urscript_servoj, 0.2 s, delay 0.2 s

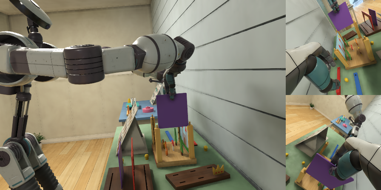R joints 94 41 -76 82 116 -76 -60, 733 -127 1114, -3 5 -100, -11 99 5, 0, tips 21 47 153, 29 67 154, 6 65 154. L joints 114 47 -125 72 -23 47 98, 796 296 1004, 4 -13 -99, -30 94 -14, 44, tips 21 -25 153, 29 -90 154, 6 -90 154. Torso joints 535. Base. Camera 555 -1224 1252, 4 99 -11, 100 -5 -9
servoj([1.6398, 0.7193, -1.3215, 1.4282, 2.0235, -1.3182, -1.0400]) # right
rq_move(255) # right
set_thumb([0.021, 0.047, 0.153]) # right
set_index([0.029, 0.067, 0.154]) # right
set_middle([0.006, 0.065, 0.154]) # right
servoj([1.9837, 0.8206, -2.1886, 1.2517, -0.4091, 0.8252, 1.7020]) # left
rq_move(160) # left
set_thumb([0.021, -0.025, 0.153]) # left
set_index([0.029, -0.090, 0.154]) # left
set_middle([0.006, -0.090, 0.154]) # left
set_torso([0.535])
set_base([0.000, 0.000, 0.0000])

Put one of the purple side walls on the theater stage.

servoj([1.6302, 0.7186, -1.3214, 1.4267, 2.0187, -1.3130, -1.0454]) # right
set_thumb([0.021, 0.058, 0.150]) # right
set_index([0.029, 0.061, 0.152]) # right
set_middle([0.006, 0.059, 0.151]) # right
set_index([0.029, -0.089, 0.154]) # left
